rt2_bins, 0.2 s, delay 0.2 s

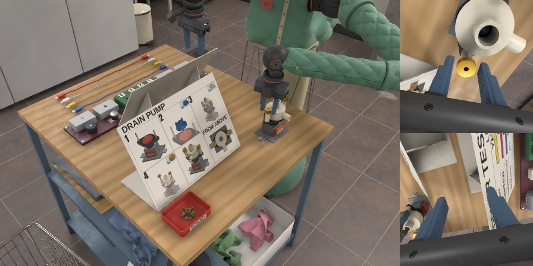R 734 -38 332, 0 0 -100, -18 -98 0, 55. L 665 242 141, 0 0 -100, -5 100 0, 34. Base. Camera 1681 645 948, -62 -43 -65, -57 82 0

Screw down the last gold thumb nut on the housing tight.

0 128 128 128 128 128 128 128 128 128 127 128 128 213 175 128 128 128
